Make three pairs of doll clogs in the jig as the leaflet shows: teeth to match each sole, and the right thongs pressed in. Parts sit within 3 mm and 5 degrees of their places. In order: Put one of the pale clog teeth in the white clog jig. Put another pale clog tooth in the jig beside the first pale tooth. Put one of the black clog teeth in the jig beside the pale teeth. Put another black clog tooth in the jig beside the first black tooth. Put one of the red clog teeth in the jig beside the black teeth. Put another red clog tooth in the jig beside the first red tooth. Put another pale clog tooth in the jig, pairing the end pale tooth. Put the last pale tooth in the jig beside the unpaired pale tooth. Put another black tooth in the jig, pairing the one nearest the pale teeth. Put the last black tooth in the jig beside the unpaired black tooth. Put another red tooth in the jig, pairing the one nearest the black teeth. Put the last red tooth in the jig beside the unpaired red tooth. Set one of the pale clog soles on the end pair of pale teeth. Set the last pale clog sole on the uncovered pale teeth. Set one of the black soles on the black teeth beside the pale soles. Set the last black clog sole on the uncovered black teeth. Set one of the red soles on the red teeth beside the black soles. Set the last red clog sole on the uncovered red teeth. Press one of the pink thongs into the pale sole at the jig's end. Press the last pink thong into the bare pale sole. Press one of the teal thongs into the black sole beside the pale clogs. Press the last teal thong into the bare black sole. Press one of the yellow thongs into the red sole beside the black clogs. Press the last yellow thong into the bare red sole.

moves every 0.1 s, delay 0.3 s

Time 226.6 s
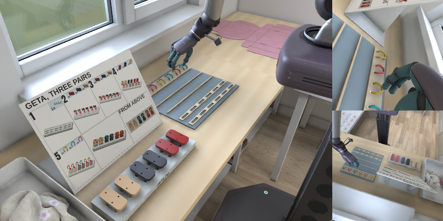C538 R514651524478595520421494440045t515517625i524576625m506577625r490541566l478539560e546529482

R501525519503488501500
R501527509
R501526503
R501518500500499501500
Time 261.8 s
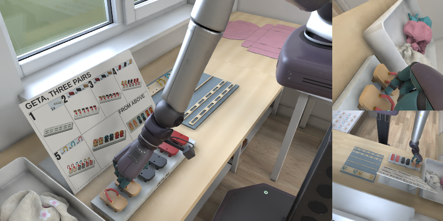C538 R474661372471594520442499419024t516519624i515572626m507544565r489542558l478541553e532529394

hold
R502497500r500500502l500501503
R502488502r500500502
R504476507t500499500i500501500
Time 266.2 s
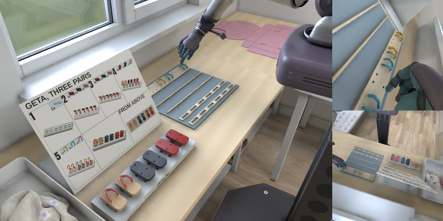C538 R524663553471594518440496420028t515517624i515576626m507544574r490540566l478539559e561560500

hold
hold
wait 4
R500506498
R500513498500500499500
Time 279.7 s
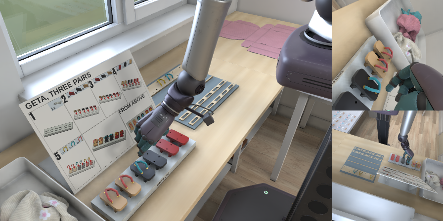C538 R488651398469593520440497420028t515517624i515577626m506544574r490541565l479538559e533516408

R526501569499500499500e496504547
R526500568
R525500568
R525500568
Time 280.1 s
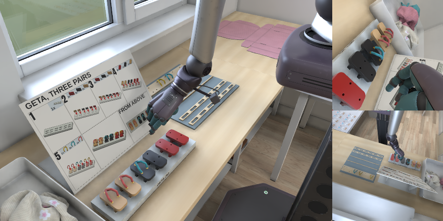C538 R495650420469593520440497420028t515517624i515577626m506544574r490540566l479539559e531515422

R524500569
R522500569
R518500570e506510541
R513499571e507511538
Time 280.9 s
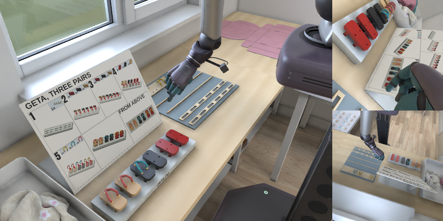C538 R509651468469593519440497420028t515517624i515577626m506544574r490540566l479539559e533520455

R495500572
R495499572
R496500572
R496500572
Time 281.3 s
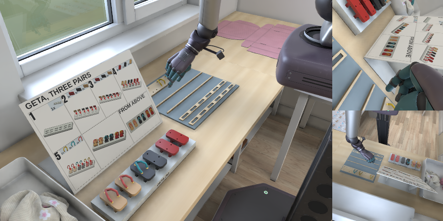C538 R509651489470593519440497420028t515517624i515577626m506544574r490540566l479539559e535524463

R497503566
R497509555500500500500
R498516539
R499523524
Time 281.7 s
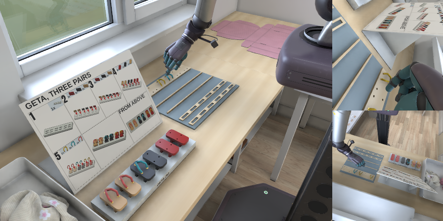C538 R507651516471594519440497420028t515517624i515577626m506544574r490540566l479539559e540535477

R499526512
R500527505
R500522502
R500514500
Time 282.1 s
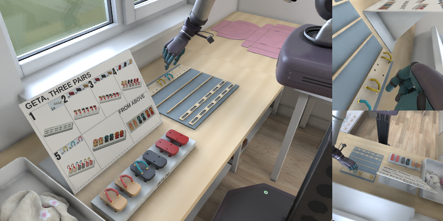C538 R506655528471594518440497420028t515517624i515577626m506544574r490540566l479539559e543543483

hold
R501501500
hold
hold
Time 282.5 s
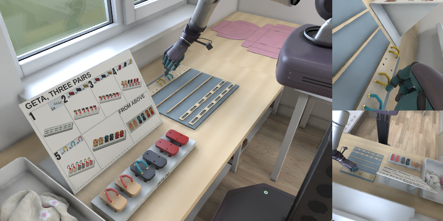C538 R505663530471594518440497420028t515517624i515577626m506544574r490540566l479539559e544551485

R501506499
R501512498500501500500
R501516498
R501515499
R501510499
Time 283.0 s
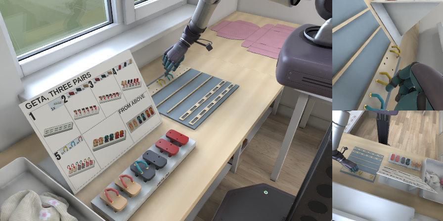C538 R505664530471594519440497420028t515517624i515577626m506544574r490540566l479539559e544551485

hold
hold
Rt500505500i500494500
hold
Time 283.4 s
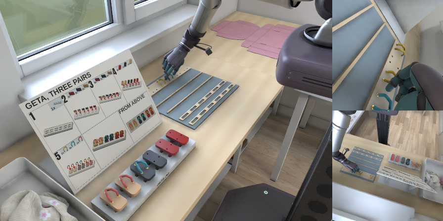C538 R506669529471594519439497421028t515517624i515577626m506544574r490540566l479539559e545555486

Rt500505500i500494500
Rt500505500i500494500
Rt500504500i500494500
Rt500504500i500494500
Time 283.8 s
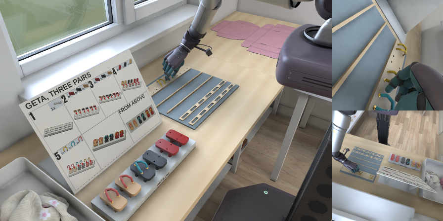C538 R506669529471594519439497421022t515521625i515572626m506543574r490540566l479539559e545555486

Rt500503499i500496499
Rt501504499i501495499m500500497r500500498l500501498
Rt501507499i501493499r500500497
Rt500507499m500500497l501500497
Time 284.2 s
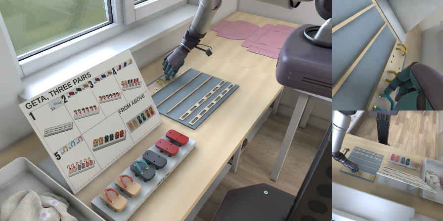C538 R506669529471594519439497421018t515523625i515569626m506543574r490540566l479539559e545555486

Rm500500497r500500497l501501498
hold
hold
hold
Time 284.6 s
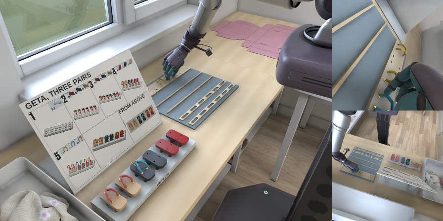C538 R506669529471594519439497421018t515523625i515568626m506544571r490540563l479539557e545555486

hold
hold
R500500499
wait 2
R501487499
R501474498
R501456493
R502449484
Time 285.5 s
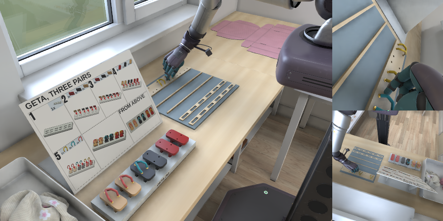C538 R505670529471594519439497421018t515523625i515568626m506544569r490540562l479540556e545555486

R503455466
R504469449
R505485436
R506494430
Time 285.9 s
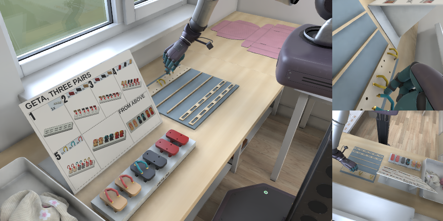C538 R506656526471594519439497421018t515523625i515568626m506544569r490540562l479540556e542541481

R507499429
R508499428
R508499429
R508499429
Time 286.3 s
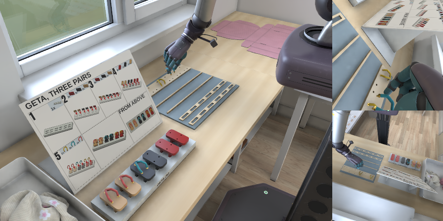C538 R507651509471594519439497421018t515523625i515568626m506544569r490540562l479540556e538531473

R506500429e491485466
R504500429e491487464
R499500429499500499500t501506499i500493498m500500499r500501499l500500499e491489462
R494498429
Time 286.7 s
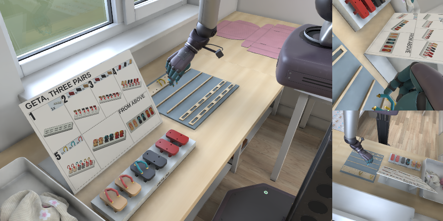C538 R509651483471594519439497421018t515523625i515568626m506544569r490540562l479540556e535522460

R490499430
R487499430
R484500431
R483499431
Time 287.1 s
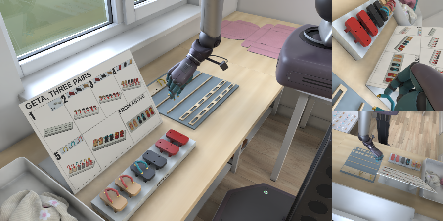C538 R509651460472594519439497421018t515523625i515568626m506544568r490541561l479540555e532518447

R483499431
R483499431e499496452
R483499432e501498450
R482499432e503499451
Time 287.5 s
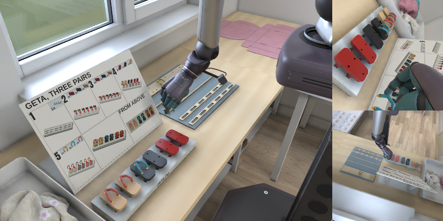C538 R504651440472594519439497421018t515523625i515568626m506544568r490541561l479540555e531516437

R483500435
R485501439
R489506452
R493512465
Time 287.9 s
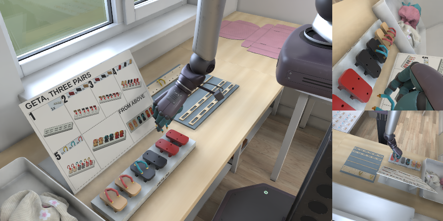C538 R497651415472594518439497421018t515523625i515568626m506544568r490541561l479540555e532515418

R496517480
R498518490
R500514496
hold
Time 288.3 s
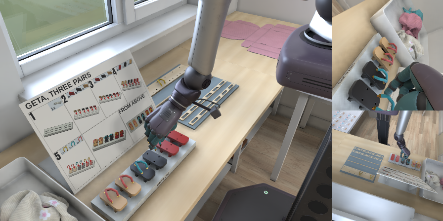C538 R493654399472594518439497421018t515523625i515568626m506544568r490541561l479540555e532518408

hold
hold
R501499500
hold
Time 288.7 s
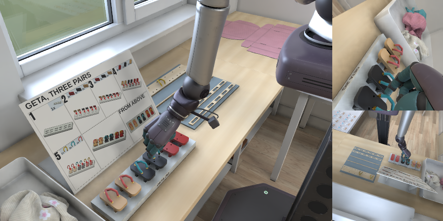C538 R492658397472594518439497421018t515523625i515568626m506544568r490541561l479540555e531522407

R501500500501500500500
R501502499503499501500
R501503499504499501500
R501504499
R501503500502499500500
hold
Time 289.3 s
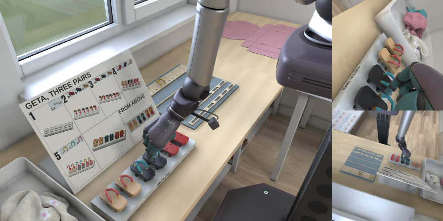C538 R492659397471594520440499420018t515523625i515568626m506544568r490541561l479540555e531522405

hold
hold
R501500499
R501501499500500501500t499506499i501494499
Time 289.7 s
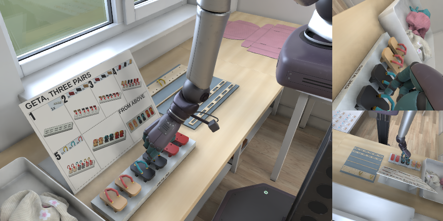C538 R492660397471593522440500420018t515523625i515568626m506544568r490541561l479540555e531523404

R502502499
R502502500
hold
hold
hold
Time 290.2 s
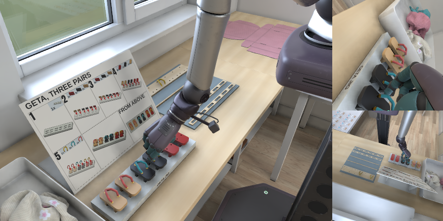C538 R492660397470593522440500420018t514523625i515568626m506544568r490541561l479540555e531524404

hold
hold
hold
hold
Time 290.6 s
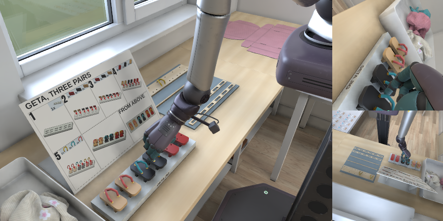C538 R492661397470593522440500420018t514523625i515568626m506544568r490541561l479540555e531524403

R501499501
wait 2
R502500501499501500500t501509498i501491498r500500499
R502501502497502500500t502510498m500501498r499501498l500500499
R502503502l500501498
Rt501509499m500501498r500501498
R501502500m500500498
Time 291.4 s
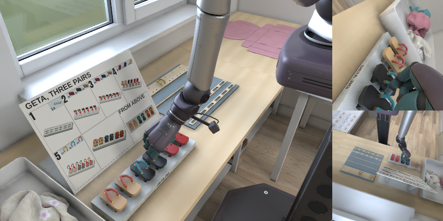C538 R492661397470593522440500420018t514523625i515568626m506544568r490541561l479540555e531524404

R501502500
hold
hold
hold
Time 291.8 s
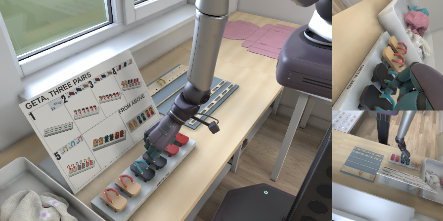C538 R493662397471594520439498421018t515524625i515568626m506545565r490542558l478541553e530525405

R502499501
R502498501
R502497500
R501497500
hold
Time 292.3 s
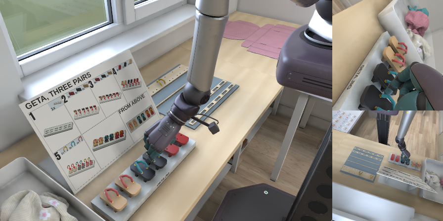C538 R493662397471594520439498421017t514524625i515568626m506544565r490542558l478541553e530526405

hold
hold
R501500501501500501500
Rt501507499i501493499
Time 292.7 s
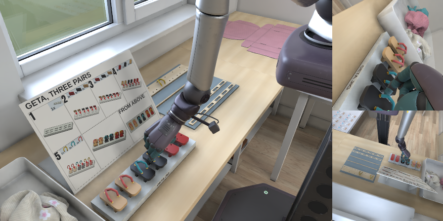C538 R493661397471594520439498421018t515523625i515568626m506544565r490542558l478541553e530525405

R501501500501499500500t500502500i500498500
R501500500t500499500i500501500
Rt500497500i500503500
Rt500495500i500505500
Rt500493499i500508499m500499503r500500502l500499502
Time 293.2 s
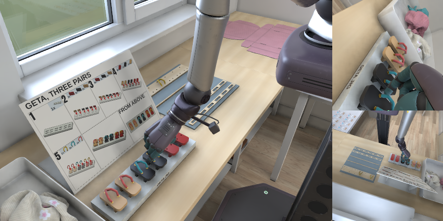C538 R492661397471593521439498421019t515523625i515569626m506544565r490542558l478541553e530525405

Rt500497499i500505499m500500506r500500504l500498503
Rm500499507l500499502
Rm500500506r499500503l500500502
Ri500499500m500500504l500500502
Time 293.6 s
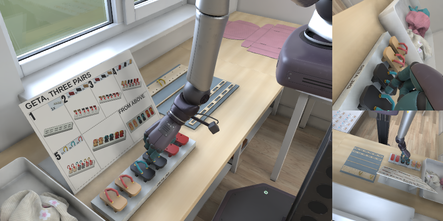C538 R492662397471593521440499420027t514517625i515575626m506544566r490542559l478541554e530525405

R502497501t500501500r500500502
R502487502l500500502
R503476506t500499500i500501500m500500501r500500502
R506469522r500499501l501500502
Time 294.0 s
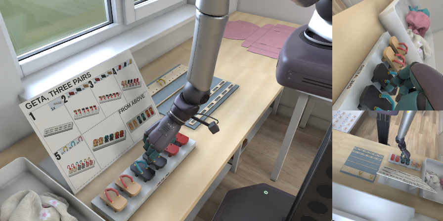C538 R492662397471593521440499420027t515517624i515576625m506543573r490542563l478540556e530525405

R512470540r500499501
R516479556
R518489563r500499501
R519496567e496499544
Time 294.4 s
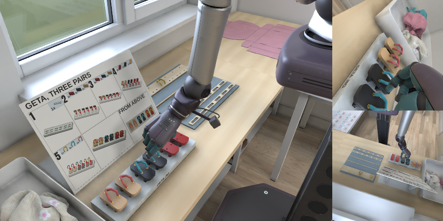C538 R493656399471593521440499420027t515517624i515576625m506543574r490542565l478540558e532520407

R520499568e496503545
R521500569e497505546
R521500570499500500500e499505549
R521500570e501506548
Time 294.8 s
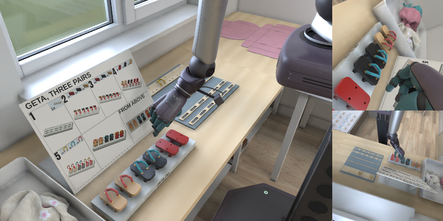C538 R498651418470593521440499420028t514517624i515577625m506543574r490541566l479540559e532515421

R520499570e503507547
R518499570e505507545
R514499571e506509543
R507500571
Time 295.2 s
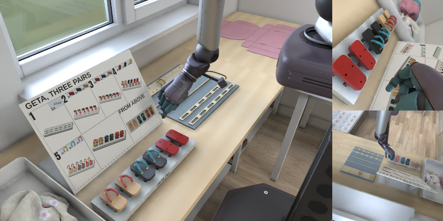C538 R504651441470593520440498420028t514517624i515577625m506543574r490540566l479540559e531516436

R500500571
R493500570
R489499570499500500500
R485498570
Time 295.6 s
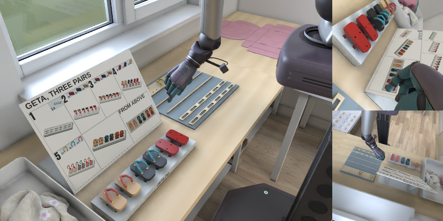C538 R509651464470593520440498420028t514517624i515577625m506543574r490540566l479540559e533519450

R483498570
R482499569
R482501567
R485506557
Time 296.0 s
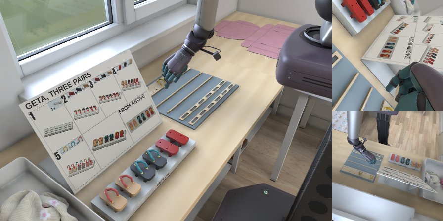C538 R504651490471594519440497420028t514517624i515577625m506543574r490540566l479540559e535525464

R488512546
R492520530500500500500
R495525519
R498527509
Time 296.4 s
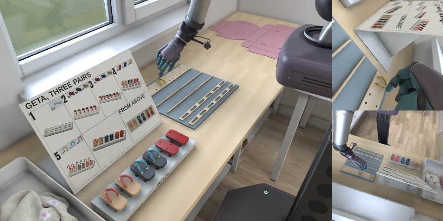C538 R499651509471594518440497420028t514517624i515577625m506543574r490540566l479540559e537532471

R500526504
R501518501
hold
hold
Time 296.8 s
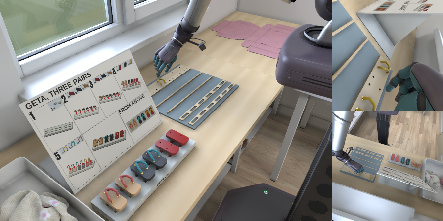C538 R496659517471594518440497420028t514517624i515577625m506543574r490540566l479540559e538543477

R501500499
hold
hold
hold
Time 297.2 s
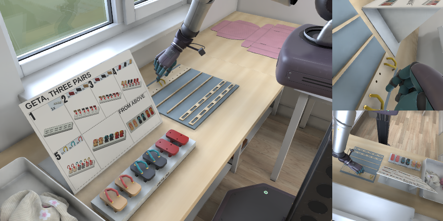C538 R496663518471594518440497420028t514517624i515577625m506543574r490540566l479540559e539547478

hold
R500499499
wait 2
R501506499
R501512499
R501517499500501500500
R501515500
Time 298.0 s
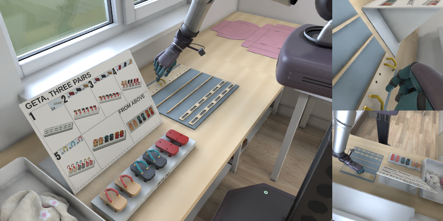C538 R496663517471594518440497420028t514517624i515577625m506543574r490540566l479540559e538547478

R501510500
hold
hold
Rt500505500i500495500
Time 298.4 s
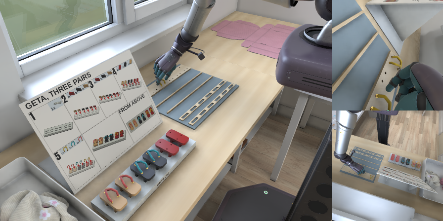C538 R496669517471594519439497421028t514517624i515577625m506543574r490540566l479540559e539551479

hold
hold
Rt500504500i500496500
Ri500496500
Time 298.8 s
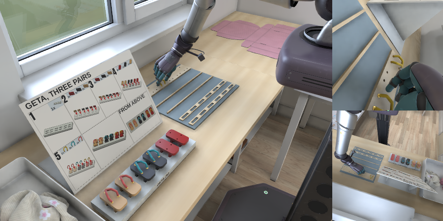C538 R496669517471594519439497421025t515519624i515574625m506543574r490540566l479540559e539552479

Rt500503500i500496500
Rt501500500i500499500
Rt501503499i501497499m500500498r500500499l500500499
Rm500500497r500500497l500500498
Rt500505499i500496499m500500497
